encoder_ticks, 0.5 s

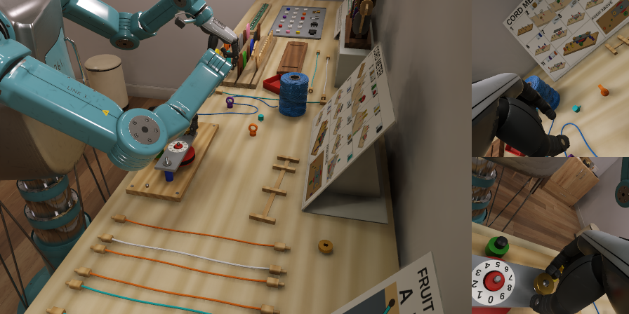R joints 58 15 -61 84 85 -86 -68, 400 2 84, 0 0 -100, -59 81 0, 22, tips 15 21 124, 15 72 125, 7 44 74. L joints 46 30 -30 109 36 -89 22, 536 180 175, 0 0 -100, -95 30 0, 17, tips 15 -25 124, 15 -69 126, 7 -44 74. Torso joints 325. Base. Camera 376 -909 643, 14 79 -59, 98 -18 -1
2703,2214,1350,3009,3011,1068,1279,22,15,21,124,15,72,125,7,44,74,2567,2386,1703,3284,2457,1034,2294,17,15,-25,124,15,-69,126,7,-44,74,325,0,0,2048

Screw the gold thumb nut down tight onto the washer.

2702,2215,1350,3010,3011,1069,1280,0,15,28,124,15,63,125,7,44,74,2567,2385,1703,3285,2457,1034,2294,16,16,-25,124,15,-69,126,7,-44,74,325,0,0,2048
